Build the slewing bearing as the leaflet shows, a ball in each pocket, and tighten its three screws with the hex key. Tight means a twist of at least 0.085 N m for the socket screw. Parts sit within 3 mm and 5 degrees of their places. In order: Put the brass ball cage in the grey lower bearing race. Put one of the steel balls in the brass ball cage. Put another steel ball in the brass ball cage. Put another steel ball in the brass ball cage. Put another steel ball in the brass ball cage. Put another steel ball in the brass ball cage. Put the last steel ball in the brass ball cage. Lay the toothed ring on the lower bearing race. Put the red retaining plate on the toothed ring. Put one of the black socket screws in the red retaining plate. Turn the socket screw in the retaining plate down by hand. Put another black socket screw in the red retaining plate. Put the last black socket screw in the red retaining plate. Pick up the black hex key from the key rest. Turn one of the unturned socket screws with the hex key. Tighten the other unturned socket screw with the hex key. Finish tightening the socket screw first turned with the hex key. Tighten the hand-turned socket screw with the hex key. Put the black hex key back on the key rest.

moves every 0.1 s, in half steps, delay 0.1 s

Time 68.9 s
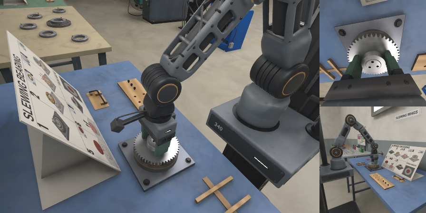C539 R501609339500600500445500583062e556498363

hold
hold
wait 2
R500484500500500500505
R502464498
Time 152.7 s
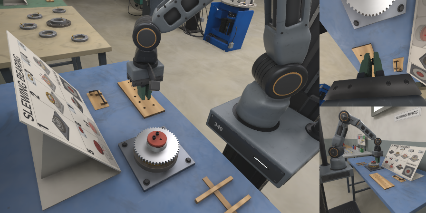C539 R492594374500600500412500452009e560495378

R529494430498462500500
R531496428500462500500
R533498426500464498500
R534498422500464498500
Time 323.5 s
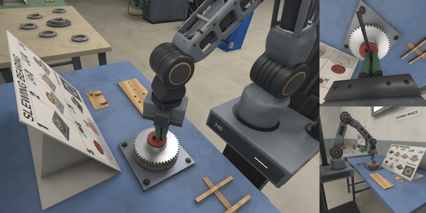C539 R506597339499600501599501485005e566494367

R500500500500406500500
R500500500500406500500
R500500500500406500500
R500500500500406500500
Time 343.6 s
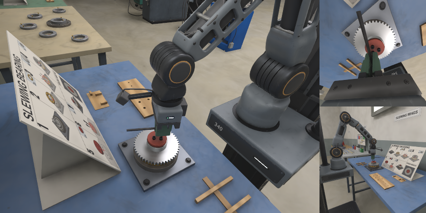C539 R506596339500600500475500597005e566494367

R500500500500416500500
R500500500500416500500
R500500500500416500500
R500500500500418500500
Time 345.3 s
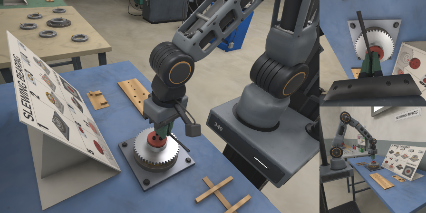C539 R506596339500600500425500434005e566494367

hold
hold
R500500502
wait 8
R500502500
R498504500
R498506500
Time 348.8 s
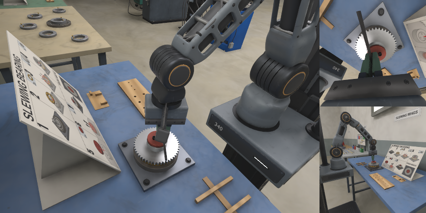C539 R506598339499600500400499496005e565494367

R500508502498560498500
R500508502498560500500
R500508500500560500500
R502508500502560500500
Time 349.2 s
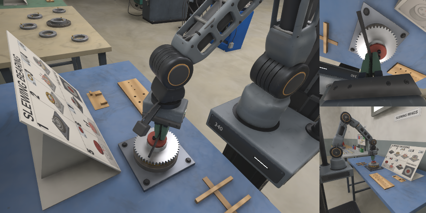C539 R505598339500600499408500538005e565494367

R500506500500560498500
R500508500500560498500
R502508500500558500500
R500508500500558500500
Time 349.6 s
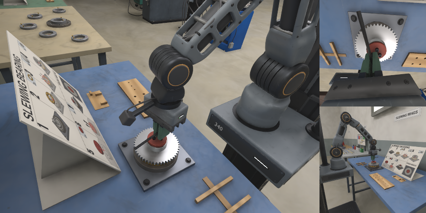C539 R505598339500600500432500573005e565494367

R502508500500560500500
R500508500500560500500
R500506500500560500500
R500508500500560498500
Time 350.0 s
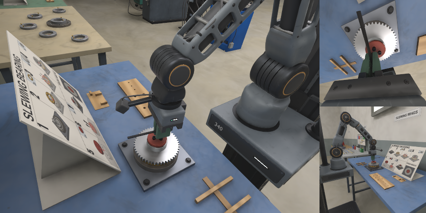C539 R505598339499600500467500595005e565494367

R500508500500560498500
R500508502498560500500
R500508502498560500500
R500506500500560500500
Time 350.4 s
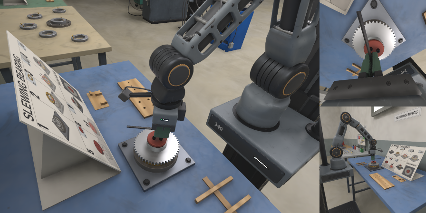C539 R505598339499600499510501600005e565494367

R500508500502558500500
R500508500500558500500
R500508500500560500500
R500508500500560500500
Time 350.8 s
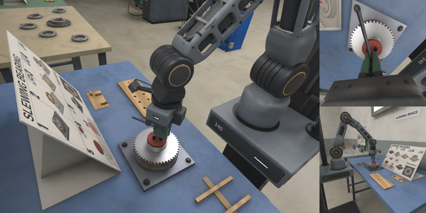C539 R505598339499600500550501587005e565494367

R500508500500560500500
R500506500500560500500
R500508500500560500500
R500508500500560500500
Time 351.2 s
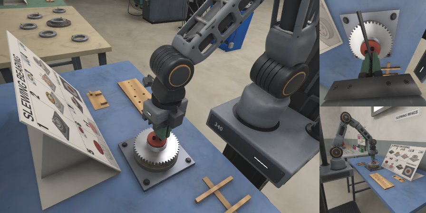C539 R505598339499600500581501558005e565494367

R500508500500560500500
R500506500500558500500
R500508500500558500500
R500508500500560500500
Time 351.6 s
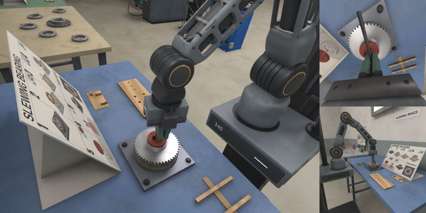C539 R506598339499600500598501520005e565494367

R500508500500560500500
R500508500500560500500
R500506500500560500500
R500502502500544500500
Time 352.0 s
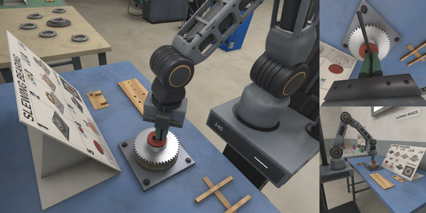C539 R506598339499600501597501477005e565494367

R500498502500518500500
R500498502500498500500
R500498500500492500500
R500498500500494500500
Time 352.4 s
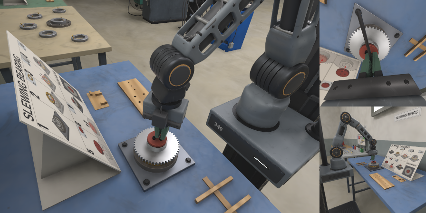C539 R506598340499600501594501466005e565494367

R500496500500496500500
R500494500
R500494500
R500496500
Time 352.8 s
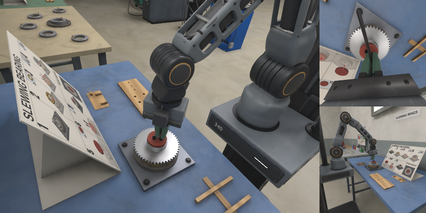C539 R506597340499600500595501469005e566494367

R500498500
hold
hold
R500500500500494500500
R500500500500486500500
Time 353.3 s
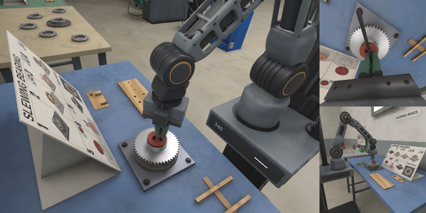C539 R506596340499600500595501469005e566494367

R500498500500476500500
R500498500500466500500
R500500500500462500500
R500500500500460500500
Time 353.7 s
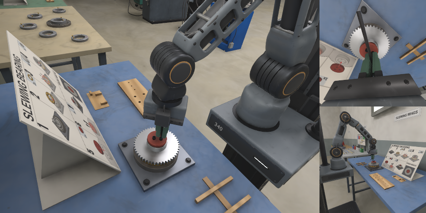C539 R506596339499600500599501485005e566494367

R500500502500460498500
R500500502500460498500
R500500500500460500500
R500500498500460500500
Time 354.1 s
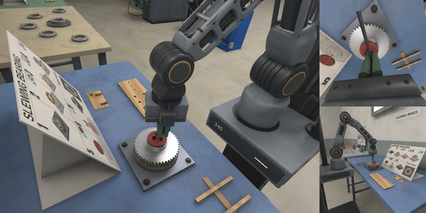C539 R506596340500600500599500514005e566494367

R500500498500458500500
R498500500500458500500
R500500500500460500500
R500500500500460500500
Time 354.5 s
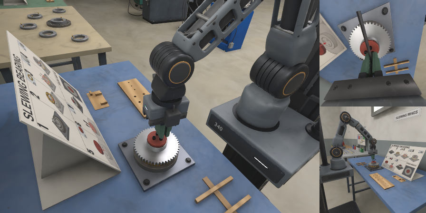C539 R506596339500600500590500543005e566494367

R500500500500460500500
R498498502500460500500
R500498502500460500500
R500500500500458500500
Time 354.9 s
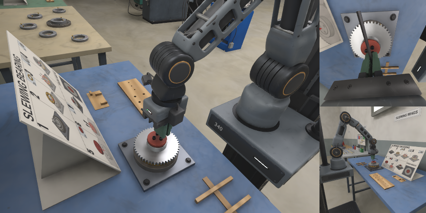C539 R505596340500600500574500567005e566494367

R500500498500458500500
R500500498500460500500
R500500500500460500500
R500500500500460500500
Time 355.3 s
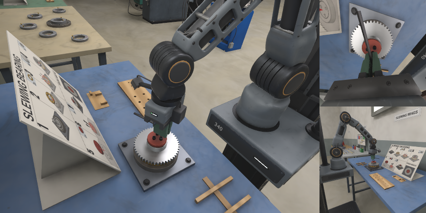C539 R505596339500600500551500586005e566494367

R500498500500460500500
R500498500500460500500
R500500500500458500500
R500500500500458500500
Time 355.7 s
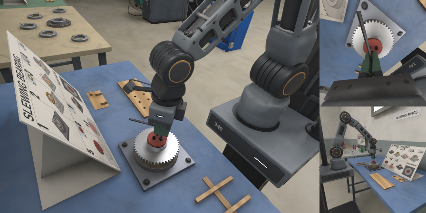C539 R505596339500600500523500597005e566494368

R500500500500460500500
R500498500502460500500
R500500500502460500500
R500500500500460500500
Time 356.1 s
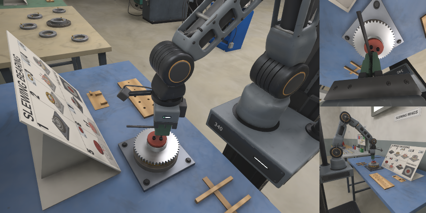C539 R505596339500600500493500600005e566494367

R500500502500460500500
R500500502500458500500
R500500500500458500500
R500500498500460500500
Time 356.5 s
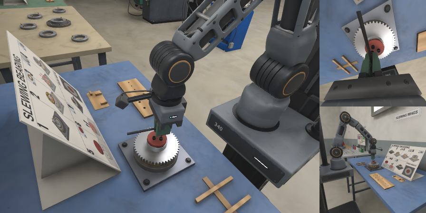C539 R505596340500600500464500593005e566494367

R500498498500460500500
R500498500500460500500
R500500500500460500500
R500500500500460500500
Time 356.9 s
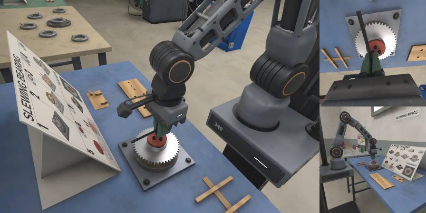C539 R505596339500600500438500579005e566494367

R500500500500458500500
R500500500500458500500
R498500500500460500500
R498500500500460500500
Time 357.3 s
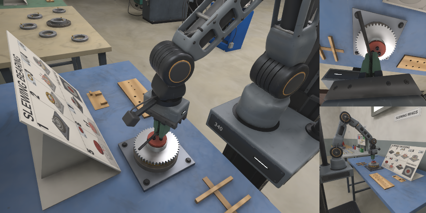C539 R506596339500600500417500556005e566494367

R500500500500460500500
R502500500500460500500
R500500500500460500500
R500500500500458500500
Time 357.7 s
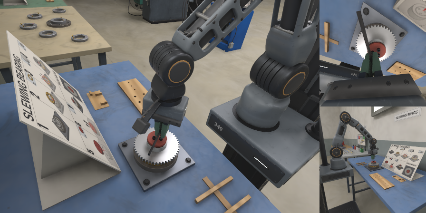C539 R505596339500600500405500530005e566494367

R500500500500458500500
R500500500500460500500
R500500500500460500500
R500500500500460500500
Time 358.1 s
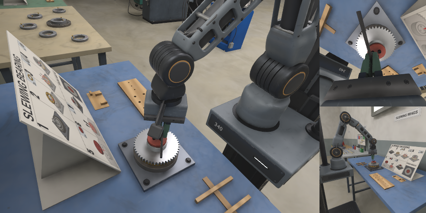C539 R505596339500600500400500500005e566494367

R500500500500460500500
R500500500500460500500
R500500502500458500500
R500500502500458500500
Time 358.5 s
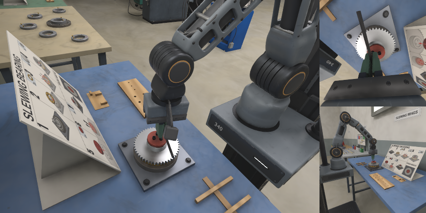C539 R505596339500600500404500471005e566494367

R500498500500460500500
R500498498500460500500
R500500500500460500500
R500500502500460500500
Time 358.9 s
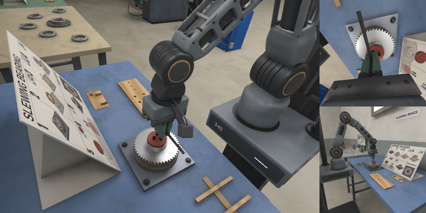C539 R506596339500600500417500444005e566494367

R500500502500460500500
R500500500500462500500
R500500498500476500500
R498500498500490500500
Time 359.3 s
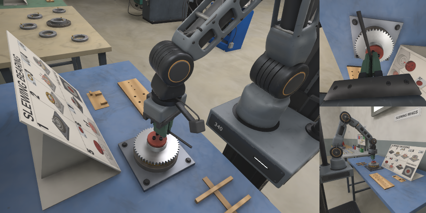C539 R506596340500600500437500423005e566494368

hold
R500500502
R502500502500498500500
R500500500500490500500
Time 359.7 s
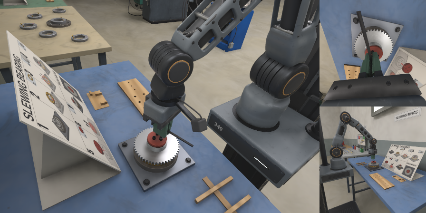C539 R505596339500600500440500420005e566494367

R500500498500480500500
R500500500500478500500
R502500500500482500500
R500500500500490500500
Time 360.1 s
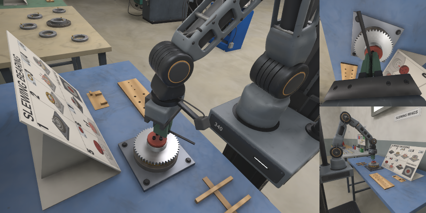C539 R505596339500600500450500413005e566494367

R500500500500494500500
R500500500500496500500
R500500500
hold
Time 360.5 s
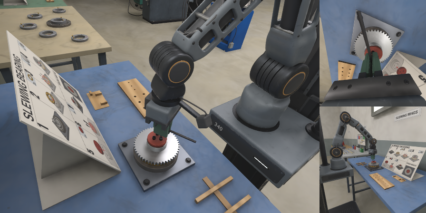C539 R506596339500600500455500411005e566494367

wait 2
R500502500
hold
R500504500
R500504500
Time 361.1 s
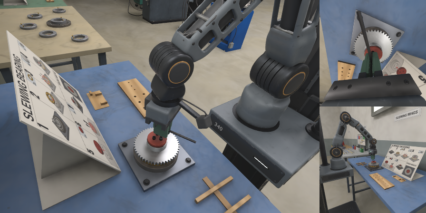C539 R506596339500600500455500411005e566494367

R500504500
hold
R500502500
R500504500
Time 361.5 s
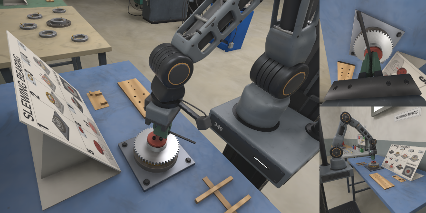C539 R505597339500600500455500411005e565494367

R500504500
hold
R500502500
R500504500
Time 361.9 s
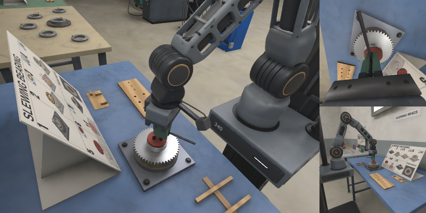C539 R505598339500600500455500411005e565494367

R500504500
hold
hold
hold
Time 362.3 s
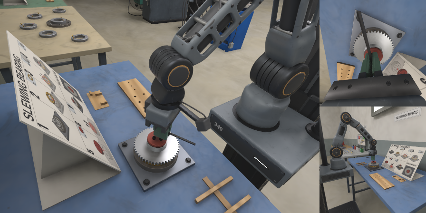C539 R506598339500600500455500411005e564494367

R498502500
hold
R498504500
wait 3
R500502502
R500500500500500500500
hold
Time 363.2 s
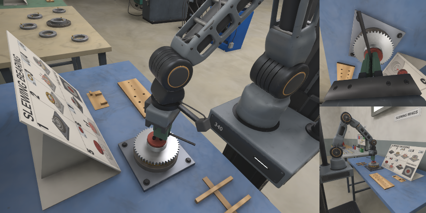C539 R506599339500600500455500411005e564494367

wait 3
R500498500
R500496500
R500496500
R500494500
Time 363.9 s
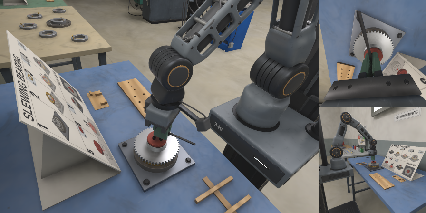C539 R506598339500600500455500411005e565494367

hold
hold
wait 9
R500502500
R500504500
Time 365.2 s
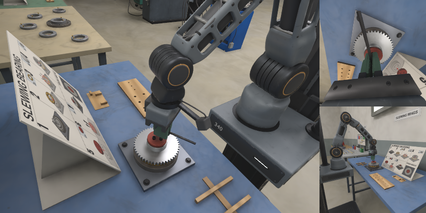C539 R506598339500600500455500411005e565494367

R500506500
R500506500
hold
R500504500
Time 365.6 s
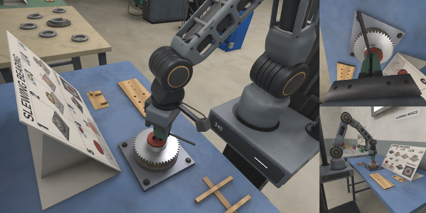C539 R506599339500600500455500411005e564494367

hold
hold
hold
hold
hold
R500500500
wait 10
R500502500
R500504500
hold
R500504500500504500500
R500504500500510500500
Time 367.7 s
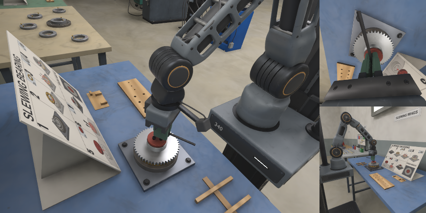C539 R506599339500600500455500411005e564494367

R500504500500514500500
R500504500500516500500
R500504500500518500500
R500504500500518500500
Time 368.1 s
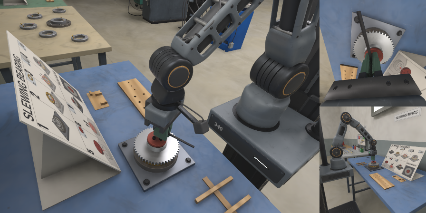C539 R506599339500600500446500416005e564494367

R500504500500518500500
R500504500500516500500
R500504500500516500500
R500502500500516500500
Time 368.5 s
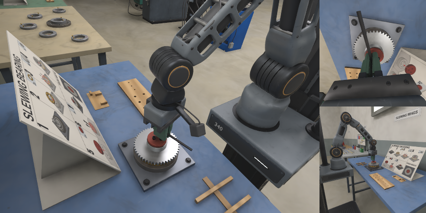C539 R506599339500600500436500423005e564494367

R500504500500518500500
R500504500500518498500
R500504500500518498500
R500504500500516500500
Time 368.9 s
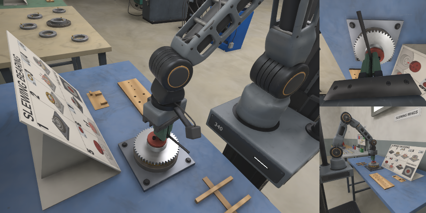C539 R506599339500600500427500432005e564494367

R500502500500516500500
R500504500500516500500
R500504500500518500500
R500504500500518500500
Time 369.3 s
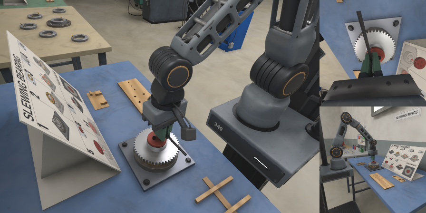C539 R506599339500600500419500441005e564494367

R500502500500516500500
R500504500500516500500
R500504500500518500500
R500504500500518500500
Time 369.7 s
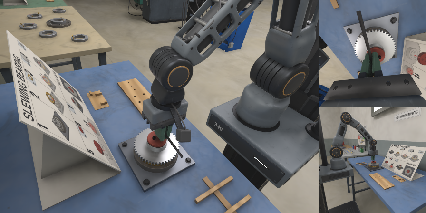C539 R506599339500600500413500451005e564494367

R500502500500516500500
R500504500500516500500
R500504500500518500500
R500504500500518500500
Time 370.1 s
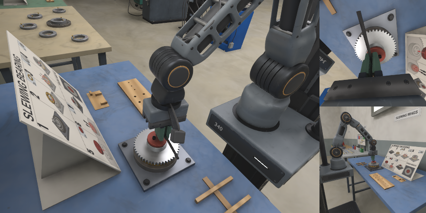C539 R506599339500600500407500462005e564494367

R500502500500516498500
R500504500500516498500
R500504500500518500500
R500504500500518500500
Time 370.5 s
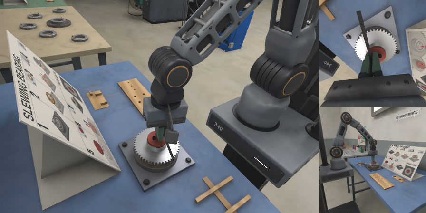C539 R506599339500600500404500474005e564494367

R500502500500516500500
R500504500500516500500
R500504500500516500500
R500504500500518500500
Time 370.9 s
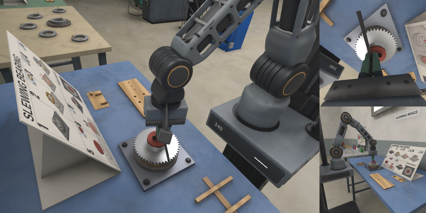C539 R506599339500600499401500486005e564494367

R500502500500518500500
R500504500500516500500
R500504500500516500500
R500504500500516500500
